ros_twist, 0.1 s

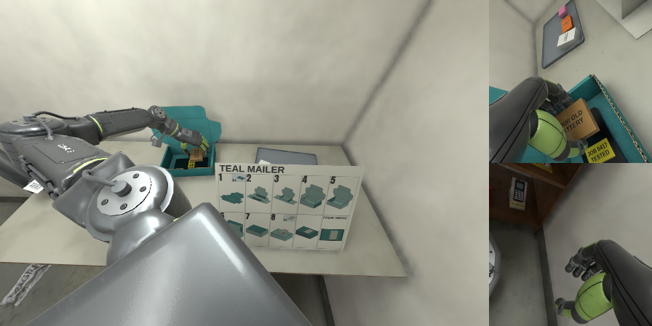R 114 -328 601, 0 0 -100, 98 19 0, 42, tips 15 18 124, 21 75 125, 4 75 125, -13 76 122, -27 78 109. L 253 588 907, 5 7 -100, -80 60 0, 50, tips 15 -14 125, 21 -79 125, 4 -79 125, -13 -78 121, -28 -90 109. Base. Head 49 49. Camera 71 60 1436, 44 49 -75, 75 -66 0

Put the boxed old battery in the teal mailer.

right_twist: {linear: {x: 0.000, y: 0.000, z: 0.000}, angular: {x: 0.00, y: 0.00, z: 0.00}}
right_gripper: {position: 0.042}
right_thumb: {thumb_x: 0.000, thumb_y: 0.000, thumb_z: 0.000}
right_index: {index_x: 0.000, index_y: 0.000, index_z: 0.000}
right_middle: {middle_x: 0.000, middle_y: 0.000, middle_z: 0.000}
right_ring: {ring_x: 0.000, ring_y: 0.000, ring_z: 0.000}
right_little: {little_x: 0.000, little_y: 0.000, little_z: 0.000}
left_twist: {linear: {x: 0.007, y: 0.009, z: -0.051}, angular: {x: 0.00, y: 0.00, z: 0.00}}
left_gripper: {position: 0.036}
left_thumb: {thumb_x: 0.000, thumb_y: 0.000, thumb_z: 0.000}
left_index: {index_x: 0.000, index_y: 0.000, index_z: 0.000}
left_middle: {middle_x: 0.000, middle_y: 0.000, middle_z: 0.000}
left_ring: {ring_x: 0.000, ring_y: 0.000, ring_z: 0.000}
left_little: {little_x: 0.000, little_y: 0.000, little_z: 0.000}
cmd_vel: {linear: {x: 0.000, y: 0.000}, angular: {z: 0.00}}
head: {pan: 0.00, tilt: 0.00}
